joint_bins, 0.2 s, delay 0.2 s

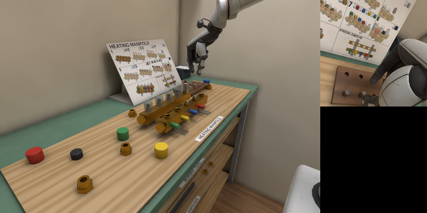R joints 26 14 88 -6 48 -23, 672 -256 132, -1 1 -100, 95 -32 -1, 13, tips 22 42 177, 22 91 178, 9 61 105, -14 57 94, -30 56 84. Torso joints 325. Base. Camera 209 499 321, 63 -66 -41, -73 -68 -2

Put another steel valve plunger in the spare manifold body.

128 130 129 130 124 128 23 128 128 128 128 128 128 128 128 128 128 128 128 128 128 128 128 128 128 128
